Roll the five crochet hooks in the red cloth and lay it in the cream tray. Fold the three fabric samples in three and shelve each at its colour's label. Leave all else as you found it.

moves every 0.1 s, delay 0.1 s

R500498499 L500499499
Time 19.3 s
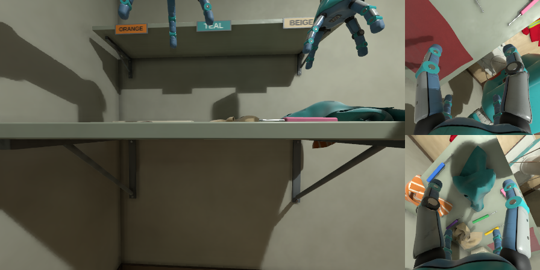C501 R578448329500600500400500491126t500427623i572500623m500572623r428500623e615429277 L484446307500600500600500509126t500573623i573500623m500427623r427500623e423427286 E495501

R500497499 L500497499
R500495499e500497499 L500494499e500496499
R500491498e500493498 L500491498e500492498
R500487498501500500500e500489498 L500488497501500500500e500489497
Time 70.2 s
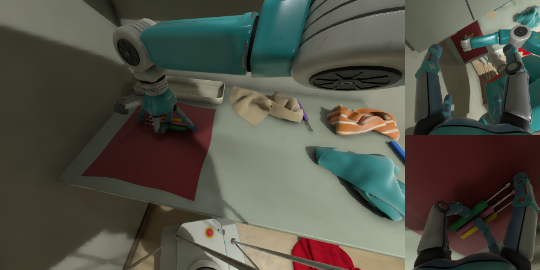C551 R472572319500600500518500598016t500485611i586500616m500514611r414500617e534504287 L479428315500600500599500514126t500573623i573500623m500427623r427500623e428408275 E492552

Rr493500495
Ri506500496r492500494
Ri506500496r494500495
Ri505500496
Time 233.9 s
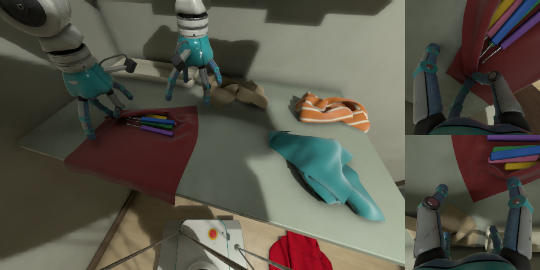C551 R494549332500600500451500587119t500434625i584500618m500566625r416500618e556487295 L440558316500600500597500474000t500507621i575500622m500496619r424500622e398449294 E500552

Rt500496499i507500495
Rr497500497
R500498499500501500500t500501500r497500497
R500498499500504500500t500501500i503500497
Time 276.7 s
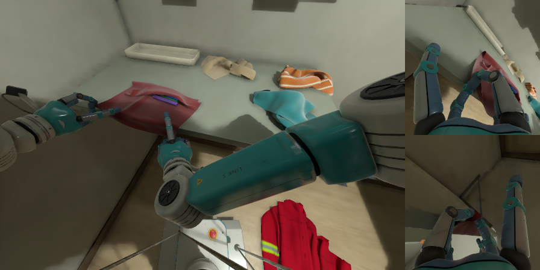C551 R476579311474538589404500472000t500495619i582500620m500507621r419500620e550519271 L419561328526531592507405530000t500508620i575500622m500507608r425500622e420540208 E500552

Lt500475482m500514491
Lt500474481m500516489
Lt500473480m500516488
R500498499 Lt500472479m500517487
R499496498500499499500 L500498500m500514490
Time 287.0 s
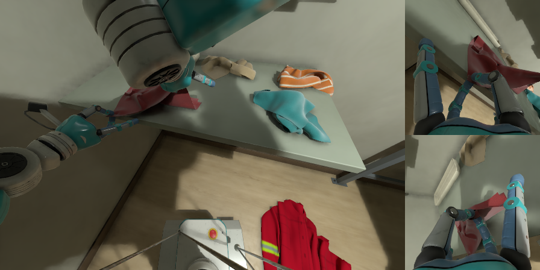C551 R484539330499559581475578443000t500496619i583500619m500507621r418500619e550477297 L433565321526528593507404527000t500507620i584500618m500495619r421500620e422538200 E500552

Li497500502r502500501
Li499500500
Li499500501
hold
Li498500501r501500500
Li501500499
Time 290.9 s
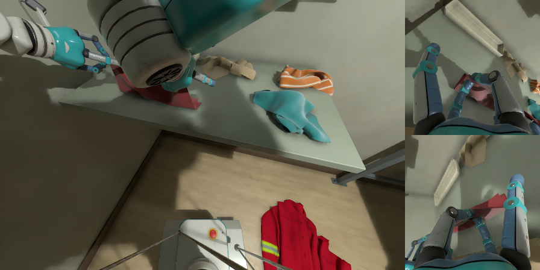C551 R485539331499559581475578443000t500496619i583500619m500507621r417500619e551477297 L428539355531555577529417548000t500507620i575500622m500495619r424500622e417535246 E500552

R505502511498500497500 L507502516498501501500
R507503514497500497500 L508504516498501501500
R507504515497500497500 L508504515498500501500
R508505516497500496500 L507504514498500501500
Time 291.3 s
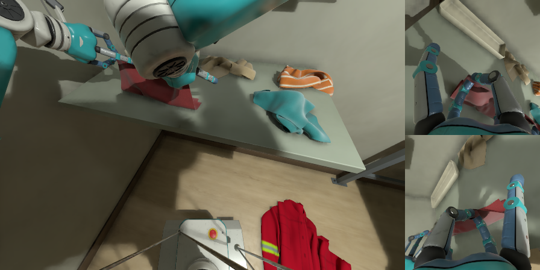C551 R487540336501561579478577441000t500496619i583500619m500507621r417500619e552477298 L431540363531559575531420551000t500507620i575500622m500495619r424500622e418532254 E500552

R507505514498499496500 L506504512
R506503511498499497500 L505503508499500501500
R504502508 L504501505
R502499504 L502500503
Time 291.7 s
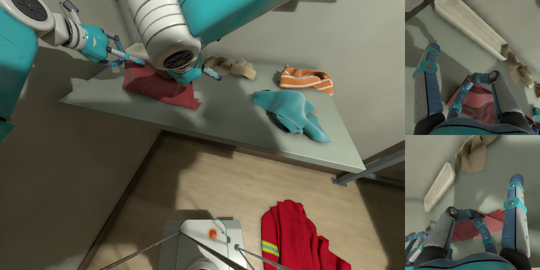C551 R490543343504564577482576438000t500496619i583500619m500507621r417500619e553477298 L434543368530561573532421552000t500507620i575500622m500495619r424500622e420529259 E500552

hold
hold
hold
hold
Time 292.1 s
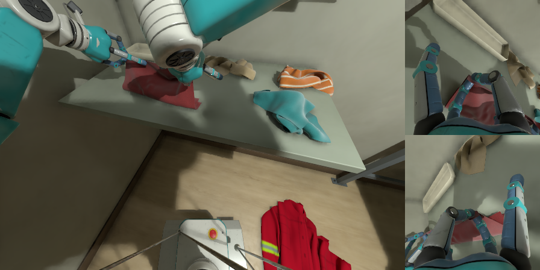C551 R490543344504564577482576437000t500496619i583500619m500507621r417500619e553477298 L435543369530561573533421553000t500507620i575500622m500495619r424500622e420529260 E500552

hold
hold
hold
hold
hold
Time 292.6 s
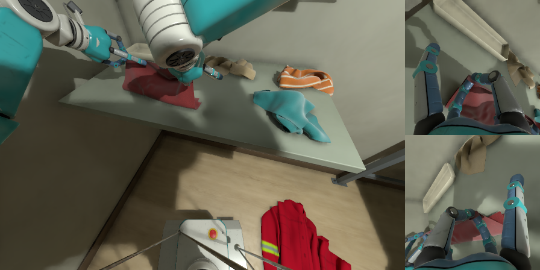C551 R490543344504564577482576437000t500496619i583500619m500507621r417500619e553477298 L435543369530561573532421553000t500507620i575500622m500495619r424500622e420529260 E500552

R501500502499500499500 L501499501
R502501504 L502500503499501500500
R503503507499500499500 L503502506498501501500
R505504509499500499500 L504503507
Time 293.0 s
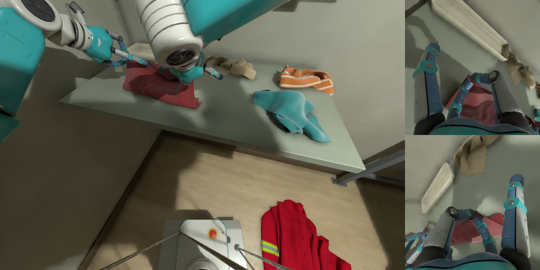C551 R491544345505565576483575437000t500496619i583500619m500507621r417500619e553477298 L435544370531562572533422553000t500507620i575500622m500495619r424500622e420528261 E500552

R505504509498499498500 L505504508499500501500
R505504509498499498500 L505505508498501501500
R504504509498500499500 L505505508498501501500
R504505509498500499500 L504504508498500501500
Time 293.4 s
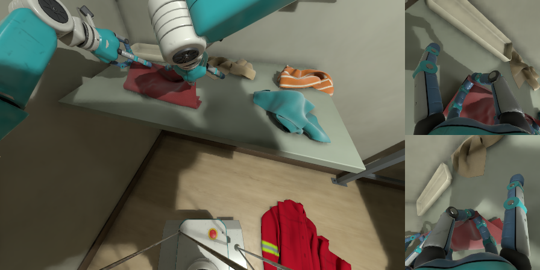C551 R493547350506567574485574434000t500496619i583500619m500507621r417500619e553478298 L437547374530565570535424555000t500507620i575500622m500495619r424500622e421526265 E500552

R504505509 L504505508498500501500
R504506508499500499500 L504506508498500501500
R503506507498500499500 L504507507498500501500
R503506507498500499500 L504507507498500501500
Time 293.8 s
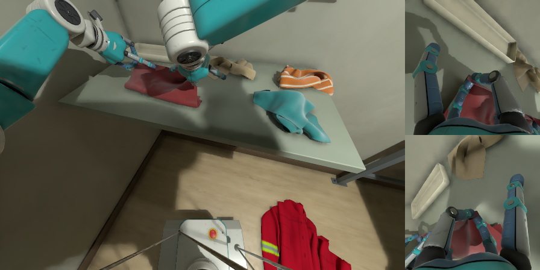C551 R495550354507569572486573433000t500496619i583500619m500507621r417500619e553479297 L439550378529567568536426557000t500507620i575500622m500495619r424500622e423523269 E500552

R504507507498500499500 L504507507498500500500
R504507507498500500500 L504506508498500500500
R503507507498500500500 L503507507497500500500
R503507506 L503507507497499500500
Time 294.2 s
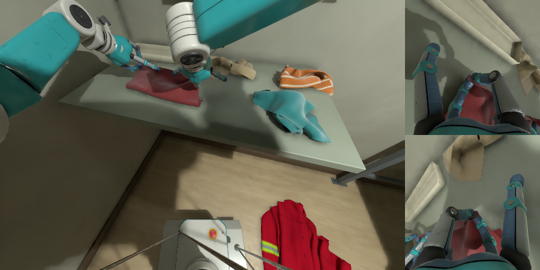C551 R496554357507571570487570430000t500496619i583500619m500507621r417500619e552482296 L441554382529570566536428560000t500507620i575500622m500495619r424500622e424519273 E500552

R503508506498500499500 L503507507498499500500
R503508505498500499500 L503508505498499501500
R503506504 L502505504498499501500
R502504503499500500500 L502503503498499500500
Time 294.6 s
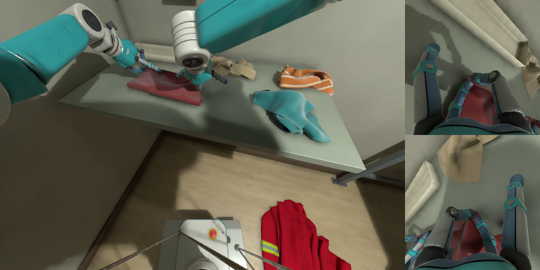C551 R497558360508573568487569428000t500496619i583500619m500507621r417500619e550484295 L442559384528572563536431563000t500507620i575500622m500495619r424500622e426515278 E500552

R501501501 L501501501
hold
hold
hold
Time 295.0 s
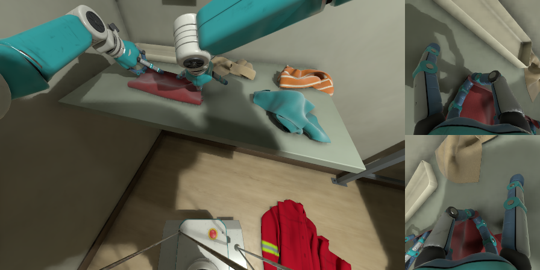C551 R498559360508573568487568428000t500496619i583500619m500507621r417500619e550485295 L442560385528573563535432564000t500507620i575500622m500495619r424500622e426514279 E500552

hold
hold
hold
hold
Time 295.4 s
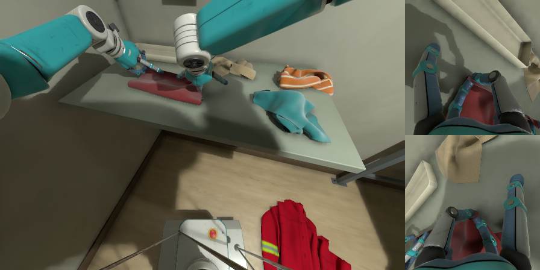C551 R498559360508573568487568428000t500496619i583500619m500507621r417500619e550485295 L442560385528573563535432564000t500507620i575500622m500495619r424500622e426514279 E500552

hold
hold
hold
hold
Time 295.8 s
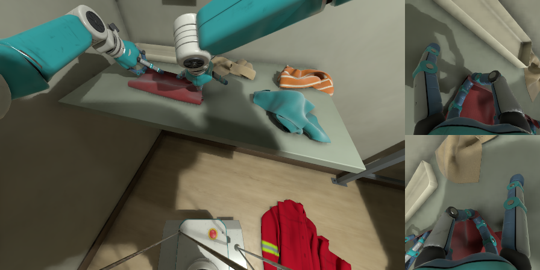C551 R498559360508573568487568428000t500496619i583500619m500507621r417500619e550485295 L442560385528573563535432564000t500507620i575500622m500495619r424500622e426514279 E500552

hold
hold
hold
hold
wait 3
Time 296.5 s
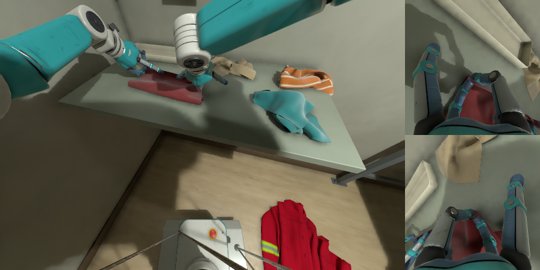C551 R498559360508573568487568428000t500496619i583500619m500507621r417500619e550485295 L442560385528573563535432564000t500507620i575500622m500495619r424500622e426514279 E500552

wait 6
R500498500t500517487i503500498m500470473r497500498 L500497500t500482486i502500499m500525478r498500499
R501497502t500507495i504500497m500483487r496500497 L500496501t500492495i509500496m500512491r490500495
R501497502t500491502i509500493m500504499r491500494 L501496502t500506502i516500491m500494502r484500490
R500496502t500489504m500508502 L501496502t500511503i515500491m500488504r485500490
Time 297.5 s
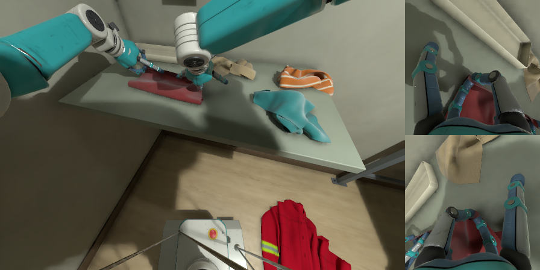C551 R498559361508573568487568428000t500496619i584500618m500507622r416500618e550485295 L442559386528573562535432564000t500507620i580500620m500494619r420500620e426513280 E500552

R500496502t500479505i508500494m500517502r492500494 L501495502t500517504i513500490m500481505r489500492
R501495501t500485504m500515503r495500496 L501495501t500513503i508500493m500485504r493500495
R503491501t500492501i505500496m500509501 L498491502t500506501m500492501
R506485500t500499500r497500497 L496485504r497500498
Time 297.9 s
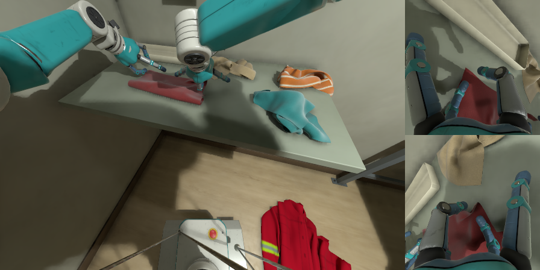C551 R498558362508573568487568428029t500478624i589500614m500520623r410500614e550484295 L443558387528573562535432564030t500522623i594500610m500479623r406500610e426512281 E500552

R511478499e514482510 L493478506
R515474497500501500500t500499500m500501500r496500497 L493473505500501501500t500501500m500499500
R518475492500503503500t500499500i503500497r497500497 L496473500500504505500
R519479487499505506500t500498500m500502500 L501477494499508509500t500503500m500497500e493498501
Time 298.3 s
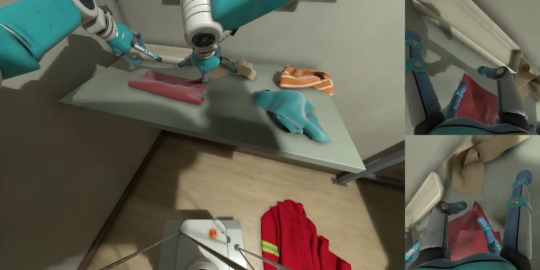C552 R504549361508573568486568428031t500477623i590500614m500522623r409500613e557477299 L440548389527573562537432564031t500523623i596500608m500478623r404500609e425509283 E500552

R517484485499507508500m500502500r497500497 L504482489499511511500t500502500
R513488485499507508500t500498500i504500497m500503500r496500497 L503486487499513511500t500503500m500496500
R509492485499507509500t500498500r496500497 L502490487498513512500
R509493484499508509500t500497500m500503500 L503492488498513512500t500504500m500496500
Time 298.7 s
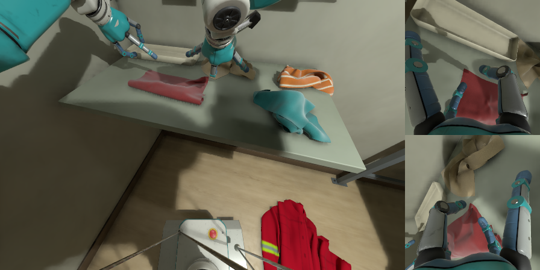C551 R510543355506575566471565429036t500475623i590500614m500524623r409500613e569472301 L441542384525579556558441557037t500525623i596500608m500475623r404500609e422509283 E500552

R509494484499508509500i503500497r497500497 L504493489498514511500
R508494485499507508500t500497500i503500497m500503500r497500497 L504493488498515511500t500504500m500496500
R508495486498507508500i503500497r497500497 L504493488498515511500
R507495486498508508500t500498500i502500498m500503500r498500498 L504494488498514510500t500503500m500496500
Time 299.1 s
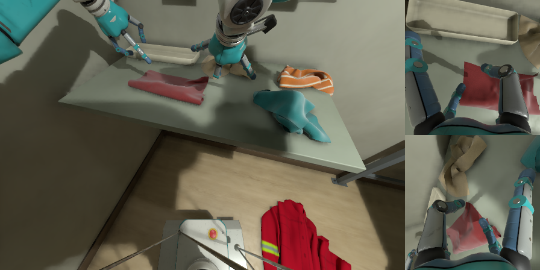C551 R514541349503577564455558432041t500472623i592500612m500527623r407500612e577472300 L443539379522585549578455544045t500529623i596500608m500471623r404500609e420509283 E500552

R507495486498508508500i504500496 L503495489498514510500t500503500
R507495486499508508500t500498500m500503500 L503495489498515510500t500504500m500496500
R507496485498507508500m500502500r498500498 L505495489498515509500
R507495486498507508500t500498500m500502500r496500496 L505496489498515509500t500503500m500496500
